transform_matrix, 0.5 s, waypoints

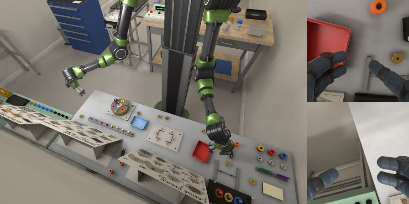R 486 -553 952, 0 0 -100, 9 100 0, 50, tips 0 -34 131, 12 33 132, -12 33 132. L 412 495 938, 0 -1 -100, -13 99 -1, 31, tips 0 25 146, 12 -23 146, -12 -24 147. Base. Camera 798 337 1808, -48 -32 -81, -50 86 -4
right matrix: -0.996 0.086 0.001 0.486 0.086 0.996 0.002 -0.553 -0.001 0.002 -1.000 0.952; gripper: 0.050; thumb: 0.000 -0.034 0.131; index: 0.012 0.033 0.132; middle: -0.012 0.033 0.132
left matrix: -0.992 -0.127 -0.003 0.412 -0.127 0.992 -0.008 0.495 0.004 -0.007 -1.000 0.938; gripper: 0.031; thumb: 0.000 0.025 0.146; index: 0.012 -0.023 0.146; middle: -0.012 -0.024 0.147
base: 0.000 0.000 0.000

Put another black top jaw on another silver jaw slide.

right thumb: 0.000 -0.035 0.131
left matrix: -0.899 -0.437 -0.004 0.344 -0.437 0.900 -0.002 0.587 0.004 0.000 -1.000 0.912; gripper: 0.032; thumb: 0.000 0.024 0.146; index: 0.012 -0.023 0.147
